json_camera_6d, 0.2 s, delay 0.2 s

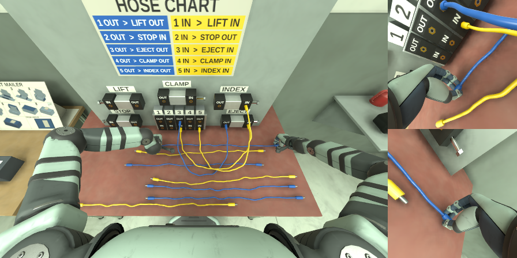R 483 90 812, 8 55 83, 3 -83 55, 9, tips 11 25 105, 21 45 106, 5 47 105, -8 35 47. L -197 92 795, -14 56 82, 11 83 -55, 8, tips 12 -27 105, 20 -47 105, 5 -47 105, -9 -36 47. Base. Head 0 54. Camera 1546, 0 -58 -81
{"right": {"position": [0.483, 0.090, 0.812], "rotation": [-0.996, 0.018, 0.090, 0.035, -0.834, 0.551], "gripper": 0.009, "thumb": [0.011, 0.025, 0.105], "index": [0.021, 0.045, 0.106], "middle": [0.005, 0.047, 0.105], "ring": [-0.008, 0.035, 0.047]}, "left": {"position": [-0.197, 0.092, 0.795], "rotation": [0.983, -0.011, 0.182, 0.110, 0.829, -0.548], "gripper": 0.008, "thumb": [0.012, -0.027, 0.105], "index": [0.020, -0.047, 0.105], "middle": [0.005, -0.047, 0.105], "ring": [-0.009, -0.036, 0.047]}, "base": [0.000, 0.000, 0.000], "head": [0.002, 0.947]}

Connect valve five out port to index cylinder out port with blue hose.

{"right": {"position": [0.484, 0.079, 0.796], "rotation": [-0.996, 0.017, 0.088, 0.036, -0.824, 0.565], "gripper": 0.012, "thumb": [0.011, 0.024, 0.105], "index": [0.022, 0.047, 0.106], "middle": [0.005, 0.048, 0.105], "ring": [-0.008, 0.036, 0.047]}, "left": {"position": [-0.197, 0.092, 0.795], "rotation": [0.983, -0.011, 0.182, 0.111, 0.829, -0.547], "gripper": 0.000, "thumb": [0.013, -0.043, 0.099], "index": [0.019, -0.040, 0.102], "middle": [0.004, -0.038, 0.101], "ring": [-0.009, -0.036, 0.047]}, "base": [0.000, 0.000, 0.000], "head": [0.002, 0.947]}
